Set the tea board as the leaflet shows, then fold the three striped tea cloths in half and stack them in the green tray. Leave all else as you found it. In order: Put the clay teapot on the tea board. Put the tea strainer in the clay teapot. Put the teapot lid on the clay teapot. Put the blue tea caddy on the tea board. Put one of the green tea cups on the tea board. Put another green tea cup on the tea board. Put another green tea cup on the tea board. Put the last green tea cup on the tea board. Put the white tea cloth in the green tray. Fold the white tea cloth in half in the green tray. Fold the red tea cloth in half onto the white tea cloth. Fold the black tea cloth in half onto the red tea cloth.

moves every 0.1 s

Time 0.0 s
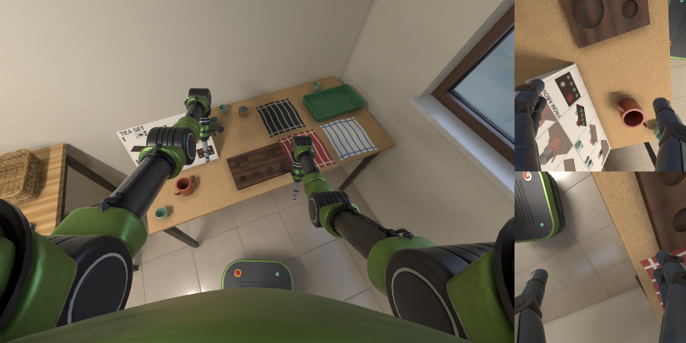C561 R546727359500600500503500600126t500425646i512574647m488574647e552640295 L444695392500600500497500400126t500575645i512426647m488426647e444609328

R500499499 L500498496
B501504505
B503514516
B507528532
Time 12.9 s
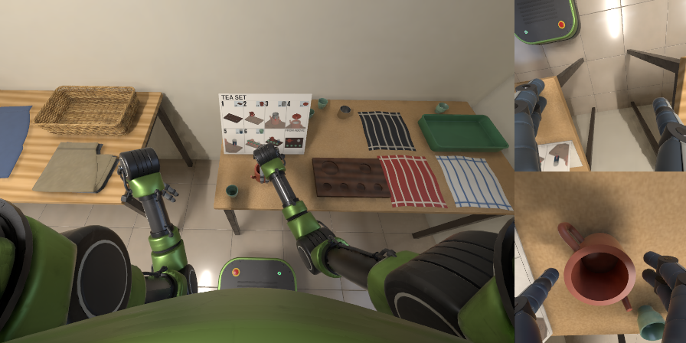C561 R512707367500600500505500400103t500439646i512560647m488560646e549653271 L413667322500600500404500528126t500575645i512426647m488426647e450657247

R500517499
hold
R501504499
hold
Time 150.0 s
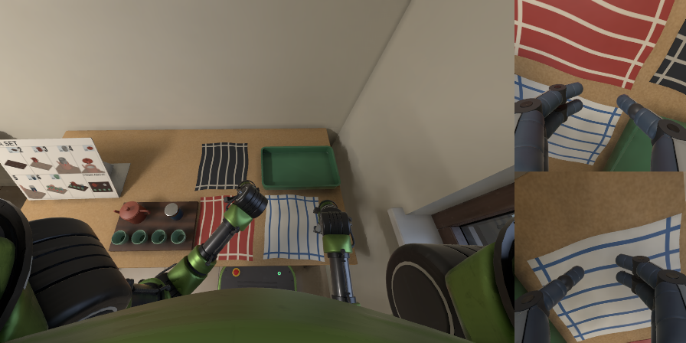C561 R562706304504600500475501403038t500472645i512527646m488526646e552645201 L492694317499600501480499598040t500529645i512471646m488471647e436655239

R500518499500498499500 L555522473499516499500i500499500m500501500
R500519499500498499500 L553526474499516499500t500497500i500502500m500502500
R500519500501497499500 L548531476500516499500t500501500i500500501m500501500
R500518499 L536538482500512499500t500497500i500503500m500503500
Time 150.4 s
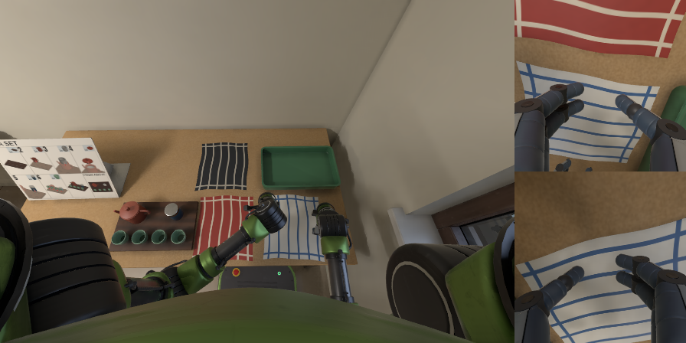C561 R562712304505600500477501403038t500472645i512527646m488526646e552646201 L509702309499600500498500600037t500527645i512472647m488473646e439656243

R500515499500498500500 L523541489t500501500i500501500m500499500
R499512499m500501500 L510538495m500499500
R499509500500499500500 L504531498m500499500
R499508500 L501522499
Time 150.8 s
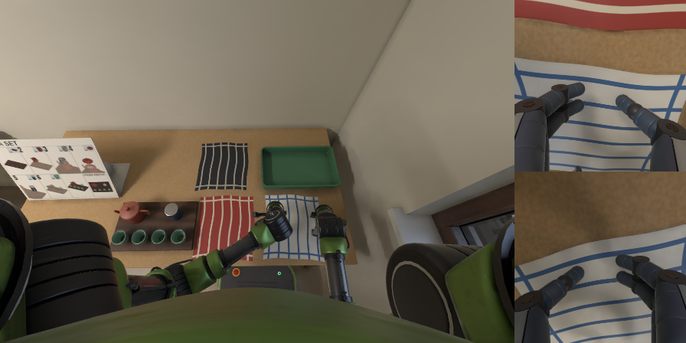C561 R562716304505600500479501402038t500472645i512527646m488527646e552646202 L515715306500600500504500600038t500528645i512473647m488473646e440656245

R500508500 L500515499
R500507499 L500509500
R500506499 L499506500
hold
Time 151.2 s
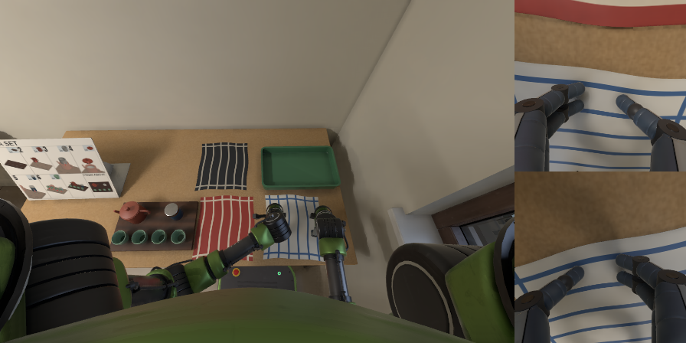C561 R562719304505600500480501402038t500472645i512527646m488527646e552646202 L515719306500600500504500600038t500528645i512473647m488473646e440656245

hold
hold
hold
R500501500 L500501499
Rt500503500i500497500m500497500 L500502499t500497500i500503500m500503500
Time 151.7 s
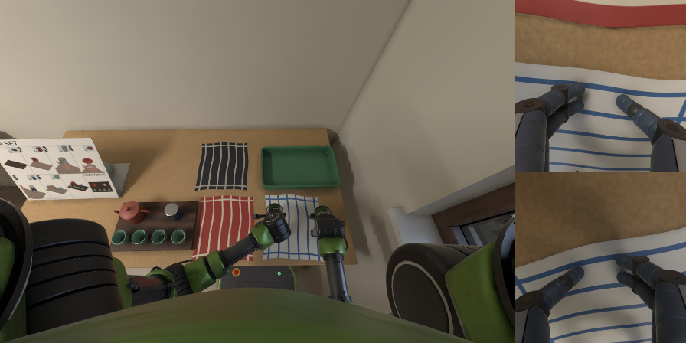C561 R562719304505600500480501402038t500472645i512527646m488527646e552646202 L515719306500600500504500600038t500528645i512473647m488473646e440656245

Rt500511497i500492498m500492498 Lt500494499i500505499m500505499
R499501499t500522492i500484495m500483495 Lt500498500i500502500m500503500
Rt500527488i500479493m500478493 Lt500494499i500506499m500505499
Rt500492503i500505502m500504502 Lt500487496i500513497m500511497
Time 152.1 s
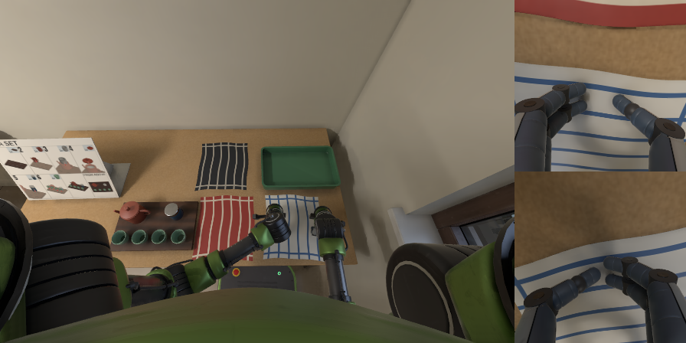C561 R562720304505600500480501402000t500495637i512510641m488510641e552646202 L515720306500600500504500600028t500522644i512476646m488478646e440656245

R500500500t500483507 Lt500501500i500502500m500499500
Lt500505502i500498501m500496501
Lt500508503
Rt500499501i500501501m500503502 Lt500502501i500498501m500498501
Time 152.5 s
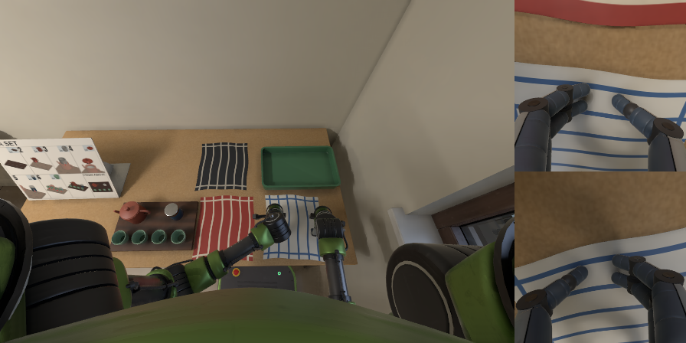C561 R562720304505600500480501402028t500476645i512523646m488521646e552646202 L515720306500600500504500600028t500523645i512479646m488477646e440656245

Rt500506499i500496500m500497500 Lt500495498i500504499m500504499
Rt500513496i500490498m500491498 Lt500489496i500508498m500510498
Rt500518493i500486496m500487496 Lt500485495i500511497m500512497
Rt500516493i500486495m500486495 Lt500486495i500512497m500512497
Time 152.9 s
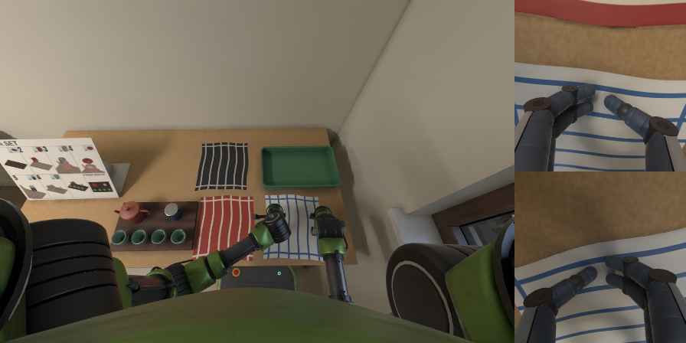C561 R562720304505600500480501402004t500491641i512512644m488511643e552646202 L515720306500600500504500600007t500511641i512487644m488487644e440656245

Rt500511496i500490497m500490497 Lt500484493i500514495m500514495
Rt500491506i500505504m500506504 Lt500506504i500497502m500497502
Rt500490506i500506504m500506504 Lt500503504i500499502m500500502
Rt500492506i500504504m500505504 Lt500510506i500494504m500494504
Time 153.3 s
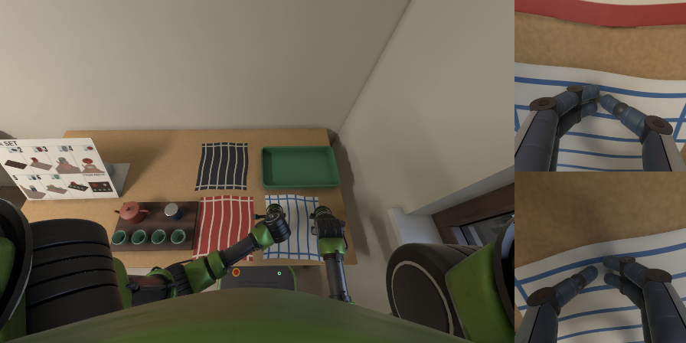C561 R562720304505600500480501402007t500488644i512512646m488511645e552646202 L515720306500600500504500600002t500509642i512490644m488490644e440656245

Rt500501500i500499500m500499500 Lt500496499i500504499m500504499
Rt500511496i500491497m500493498 Lt500502501i500499501m500499501
Rt500518492i500486494m500487495 Lt500493497i500506498m500506498
Rt500516492i500486494m500487495 Lt500503502i500498501m500498501
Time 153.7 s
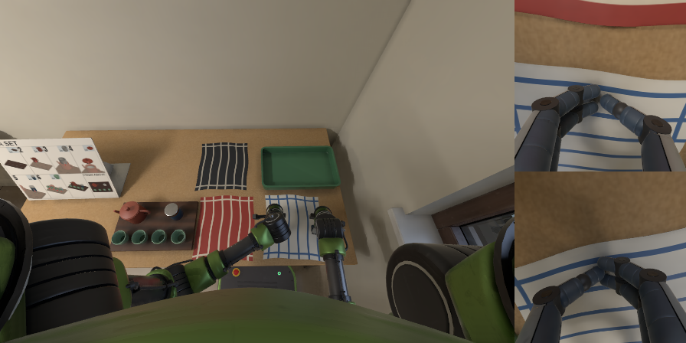C561 R562720304505600500480501402000t500498641i512505643m488505643e552646202 L515720306500600500504500600000t500507642i512493644m488492644e440656245

Rt500513493i500488495m500488495 Lt500494498i500505498m500506498
Rt500491505i500506503m500506503 Lt500504502i500498501m500498501
Rt500497502i500501501m500501501 Lt500493497i500506498m500506498
Rt500492505i500505503m500505503 Lt500504503i500497502m500497502
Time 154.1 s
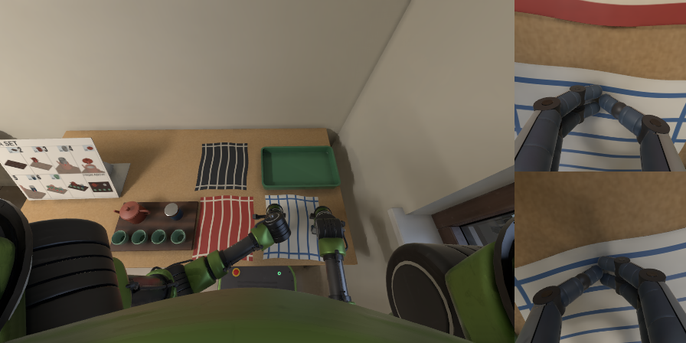C561 R562720304505600500480501402000t500494643i512506645m488506645e552646202 L515720306500600500504500600000t500506642i512494644m488494644e440656245

Rt500495503 Lt500497499i500501500m500502500
Rt500499502i500499501m500499501 Lt500503503i500498502m500498502
Rt500503501i500496501m500497501 Lt500499502i500501502m500502502
Rt500504500
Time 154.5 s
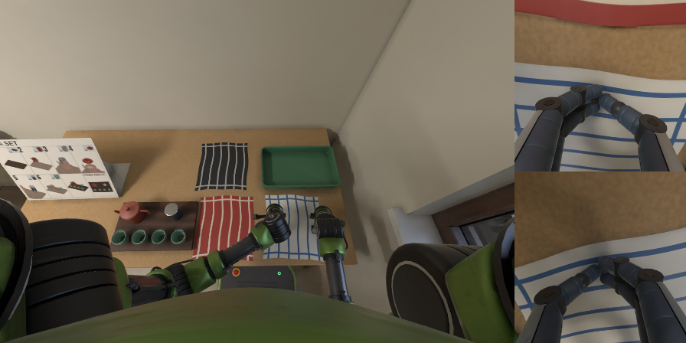C561 R562719304505600500480501402000t500493646i512506647m488506647e552646202 L515720306500600500504500600000t500507645i512494646m488494646e440656245

Rt500505500i500495500m500496500 Lt500497501i500503501m500504501
Rt500506500i500495500m500495500 Lt500495500i500505500m500505500
Rt500502499i500498499m500499499 Lt500495500i500505500m500506500
Rt500513493i500488494m500489495 Lt500493497i500506498m500507497
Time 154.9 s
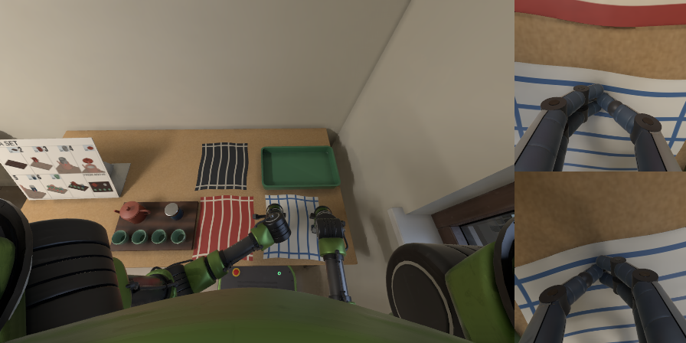C561 R567716303505600500479501402000t500495646i512504648m488505647e557643201 L520716305500600500504500600000t500505646i512495648m488495648e445652244

Rt500524485i500479489m500480490 Lt500481489i500516492m500517491
Rt500530479i500474485m500475486 Lt500472480i500524486m500525485
Lt500471480i500525485m500526485
Rt500525482 Lm500524486
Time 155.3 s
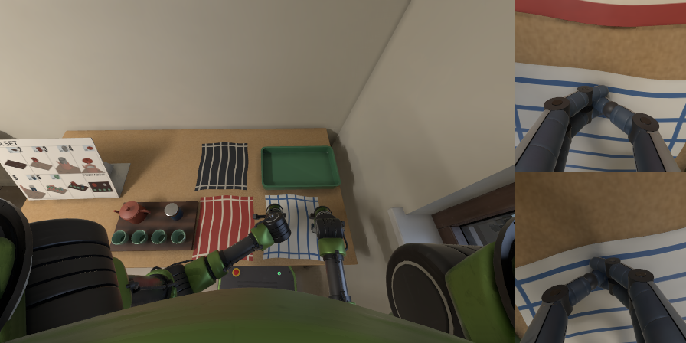C561 R562720304505600500480501402000t500503641i512495644m488498644e552646202 L515720306500600500504500600000t500497642i512502644m488503644e440656245

Rt500522485i500482489m500482489 Lt500477484i500520488m500520488
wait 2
Rt500491504i500509503m500506503 Lt500508504i500494503m500493503
Lt500509504
Rt500522484i500483489m500481488 Lt500478484i500520488m500519488
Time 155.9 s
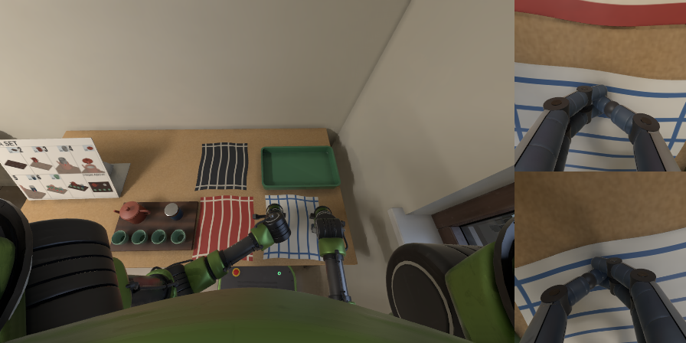C561 R562720304505600500480501402000t500501643i512498645m488500645e552646202 L515720306500600500504500600000t500499643i512500646m488501645e440656245

Rt500524483i500480488m500479487 Lt500475483
Li500521487
R500498499t500517488i500486492m500485491 L500499500t500482487i500515490m500515491
R500496499t500506496i500496498m500494497 L500497500t500494496i500506496m500505497
Rt500488503i500512503m500510502 L500496500t500511502i500491501m500489501
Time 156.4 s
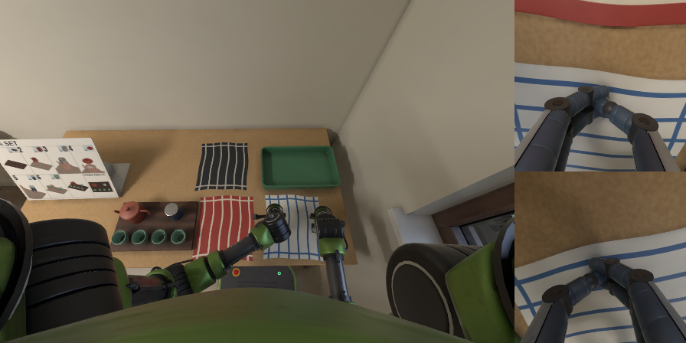C561 R562719304505600500479501402000t500503642i512495643m488498644e552646202 L515720306500600500504500600000t500497642i512501644m488503644e440656245

Rt500476504i500520503m500518502 Lt500521503i500479502m500483501
Rt500475504i500525503m500523502 Lt500522503i500481502m500478502
R499499500m500520503 Lt500524505i500480503
Ri500517502m500513501 Li500489501m500484503
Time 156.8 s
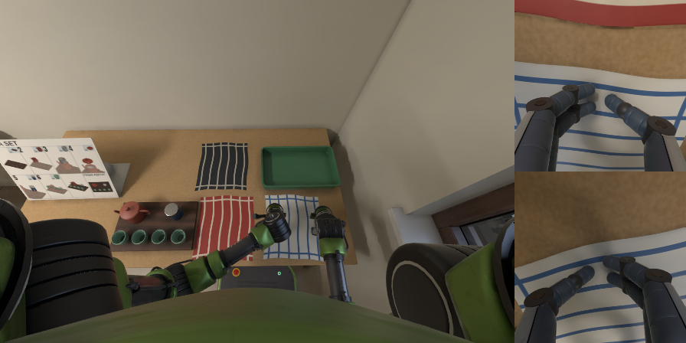C561 R562719304505600500479501402019t500481645i512516646m488518646e552646202 L515719306500600500504500600017t500518645i512483646m488485645e440656245

Rt500495500
Ri500503500
hold
Rt500494500i500507500m500506500 Lt500507500i500493500m500493500
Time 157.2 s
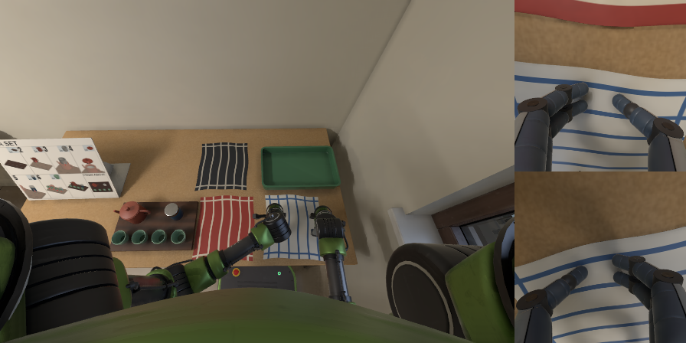C561 R562719304505600500480501402030t500476645i512523646m488523646e552646202 L515719306500600500504500600029t500524645i512477647m488477647e440656245

Rt500494500
Ri500505500 Li500495500
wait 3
R500500499
R500502499 L499502499
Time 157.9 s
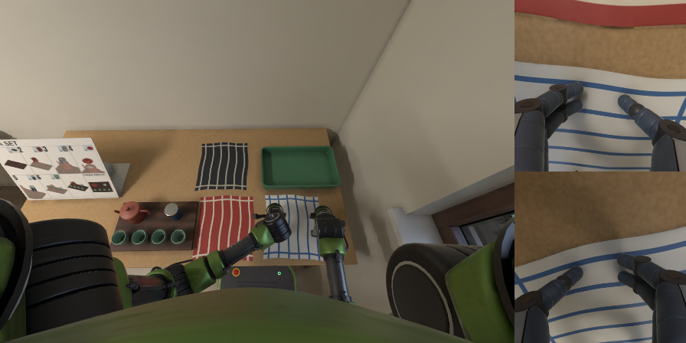C561 R562719304505600500480501402041t500470645i512528646m488529646e552646202 L515719306500600500504500600042t500530645i512471647m488471647e440656245

R500503499 L499503499
R500504500 L499504499
R500504500 L500504500
R499505500 L500505500
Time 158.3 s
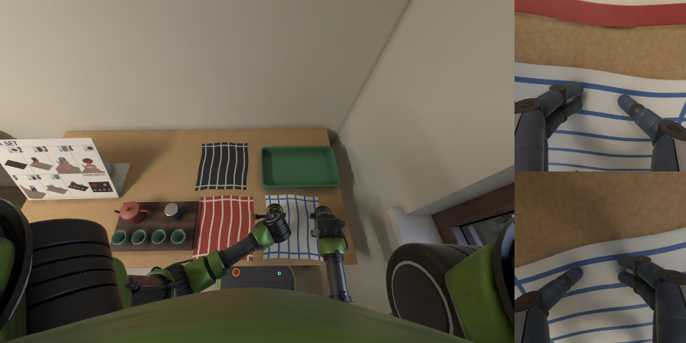C561 R567716303505600500479501402041t500470645i512528646m488529646e556643201 L520716305500600500504500600042t500530645i512471646m488471647e445652244

Rm500500501
R500505500 L500505500
hold
hold
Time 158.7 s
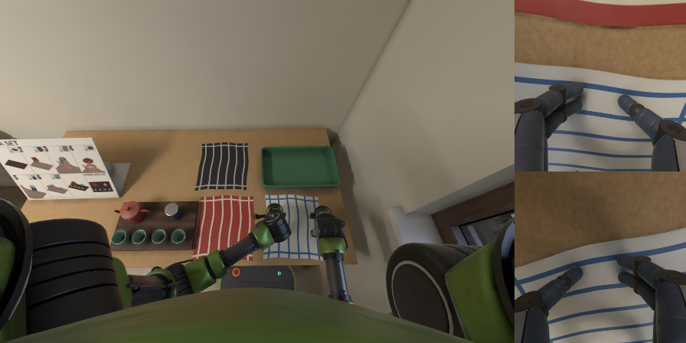C561 R567716303505600500480501402041t500470645i512528646m488529646e557643202 L520716306500600500504500600042t500530645i512471646m488471646e446652244

R500505500500500499500m500501502 Lt500499500
Rt500504499i500498500m500499501 Lt500496499i500502500m500503500
R500504500t500512497i500491498m500492499 Lt500487497i500509498m500510498
Rt500523492i500483495m500484496 L500504500t500476492i500518495m500518495
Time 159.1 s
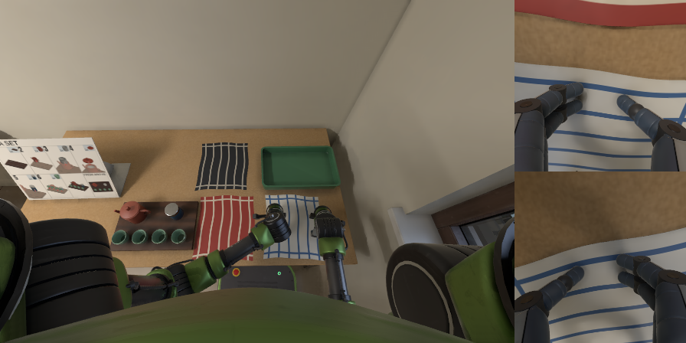C561 R567716303505600499480501402036t500474644i512527646m488528645e557643202 L520716305500600500504500600038t500527644i512472646m488472646e446652244

Rt500529487i500476492m500476493 Lt500471487i500525492m500525492
Rt500522490i500481494m500476494 Lt500478490i500524493m500521493
Rt500485507i500510504m500505504 Lt500516507i500492504m500491504
Rt500479510i500516507 Lt500521510m500484507
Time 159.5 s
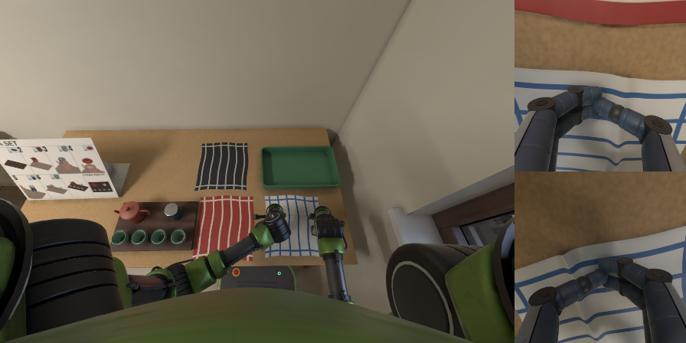C561 R562721304505600500480501402000t500497636i512508641m488509641e552646202 L515721306500600500504500600000t500504637i512492641m488492641e440656245

Rt500479509 Lt500520509
Ri500510503m500514504 Lt500511504i500488504m500489504
Rm500511504 Lt500506503m500493503
Rt500496502i500506502m500511504 Lt500505502i500493503m500494502
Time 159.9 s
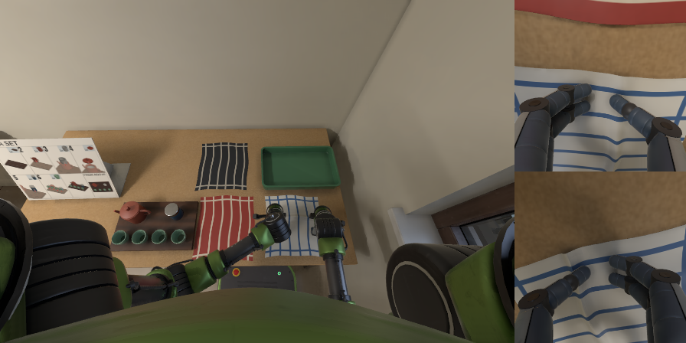C561 R567717303506600501480502402022t500479644i512520646m488517645e557643202 L521716305501600501504499600023t500520645i512480646m488481646e446652244

Rt500499502i500502502m500505503 Lt500501501i500498502m500498501
Rt500506498i500496499m500499500 Lt500495499i500503500m500504500
Rt500514495i500489497m500491498 Lt500487495i500509497m500510497
Rt500517493i500487495m500489496 Lt500484493i500512496m500513496
Rt500513495i500488496m500489497 Lt500486494i500512496m500513496
